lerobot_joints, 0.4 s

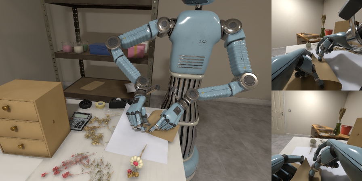R joints 29 70 -72 113 157 46 -38, 489 -237 39, 21 46 -86, 94 -35 5, 22, tips 17 40 127, 23 87 121, 7 69 81, -9 63 72, -20 61 62. L joints 38 22 -76 93 -12 -34 108, 418 -186 14, -20 -61 -76, -95 33 -1, 47, tips 16 -40 127, 16 -139 127, 7 -69 81, -9 -62 72, -21 -61 62. Torso joints 411. Camera 1050 -206 493, -90 -12 -42, -15 99 3
{"right_j1.pos": 29.3, "right_j2.pos": 70.0, "right_j3.pos": -72.0, "right_j4.pos": 112.6, "right_j5.pos": 156.8, "right_j6.pos": 46.2, "right_j7.pos": -38.1, "right_grip.pos": 20, "right_thumb_x.pos": 17.0, "right_thumb_y.pos": 39.9, "right_thumb_z.pos": 127.3, "right_index_x.pos": 22.7, "right_index_y.pos": 87.4, "right_index_z.pos": 121.4, "right_middle_x.pos": 7.4, "right_middle_y.pos": 68.9, "right_middle_z.pos": 81.5, "right_ring_x.pos": -9.3, "right_ring_y.pos": 63.0, "right_ring_z.pos": 72.2, "right_little_x.pos": -20.4, "right_little_y.pos": 60.6, "right_little_z.pos": 62.5, "left_j1.pos": 37.8, "left_j2.pos": 21.7, "left_j3.pos": -75.8, "left_j4.pos": 92.7, "left_j5.pos": -12.3, "left_j6.pos": -33.7, "left_j7.pos": 108.4, "left_grip.pos": 43, "left_thumb_x.pos": 16.2, "left_thumb_y.pos": -40.3, "left_thumb_z.pos": 127.3, "left_index_x.pos": 16.5, "left_index_y.pos": -138.5, "left_index_z.pos": 127.4, "left_middle_x.pos": 6.8, "left_middle_y.pos": -68.8, "left_middle_z.pos": 81.4, "left_ring_x.pos": -9.1, "left_ring_y.pos": -62.5, "left_ring_z.pos": 71.6, "left_little_x.pos": -20.6, "left_little_y.pos": -60.8, "left_little_z.pos": 62.3, "t1.pos": 410.8}

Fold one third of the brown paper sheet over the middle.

{"right_j1.pos": 28.7, "right_j2.pos": 69.0, "right_j3.pos": -72.0, "right_j4.pos": 111.1, "right_j5.pos": 155.5, "right_j6.pos": 45.7, "right_j7.pos": -37.4, "right_grip.pos": 20, "right_thumb_x.pos": 16.2, "right_thumb_y.pos": 39.8, "right_thumb_z.pos": 127.2, "right_index_x.pos": 23.0, "right_index_y.pos": 88.2, "right_index_z.pos": 121.4, "right_middle_x.pos": 7.5, "right_middle_y.pos": 68.7, "right_middle_z.pos": 81.4, "right_ring_x.pos": -10.0, "right_ring_y.pos": 62.7, "right_ring_z.pos": 71.7, "right_little_x.pos": -19.7, "right_little_y.pos": 60.5, "right_little_z.pos": 62.6, "left_j1.pos": 39.1, "left_j2.pos": 25.2, "left_j3.pos": -75.8, "left_j4.pos": 96.5, "left_j5.pos": -9.0, "left_j6.pos": -34.8, "left_j7.pos": 107.5, "left_grip.pos": 42, "left_thumb_x.pos": 15.0, "left_thumb_y.pos": -38.2, "left_thumb_z.pos": 127.2, "left_index_x.pos": 15.6, "left_index_y.pos": -136.5, "left_index_z.pos": 127.8, "left_middle_x.pos": 6.8, "left_middle_y.pos": -68.6, "left_middle_z.pos": 81.3, "left_ring_x.pos": -9.2, "left_ring_y.pos": -62.5, "left_ring_z.pos": 71.7, "left_little_x.pos": -19.9, "left_little_y.pos": -60.9, "left_little_z.pos": 61.9, "t1.pos": 410.7}
